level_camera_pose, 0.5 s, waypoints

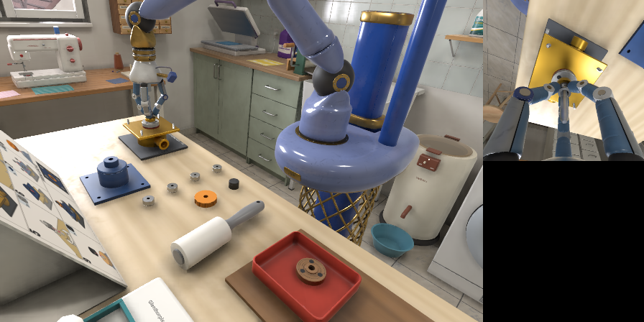R -255 304 832, 0 100 0, -83 0 -56, 15, tips 0 -15 146, 15 8 146, -13 8 146. Base. Camera 410, 3 48 88, 100 -6 0
R436576458500600500417500444015t500500500i500500500m500500500 B500500500

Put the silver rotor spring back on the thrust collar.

R436576458500600500417500444022t500496500i503502500m497502500
